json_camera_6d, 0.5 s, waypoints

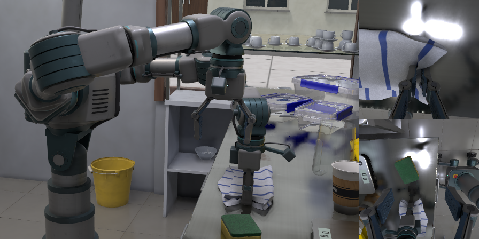R 84 36 1038, -4 97 24, -98 -8 16, 83. L 166 191 1292, -2 96 29, -17 28 -94, 7. Base. Camera 501, 3 -97 -24
{"right": {"position": [0.084, 0.036, 1.038], "rotation": [-0.178, 0.228, -0.957, -0.983, -0.078, 0.165], "gripper": 0.083}, "left": {"position": [0.166, 0.191, 1.292], "rotation": [0.984, 0.072, -0.160, -0.174, 0.283, -0.943], "gripper": 0.007}, "base": [0.000, 0.000, 0.000]}

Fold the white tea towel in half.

{"right": {"position": [0.085, 0.037, 1.038], "rotation": [-0.178, 0.228, -0.957, -0.983, -0.078, 0.165], "gripper": 0.083}, "left": {"position": [0.175, 0.131, 1.322], "rotation": [0.984, 0.074, -0.160, -0.168, 0.124, -0.978], "gripper": 0.006}, "base": [0.000, 0.000, 0.000]}
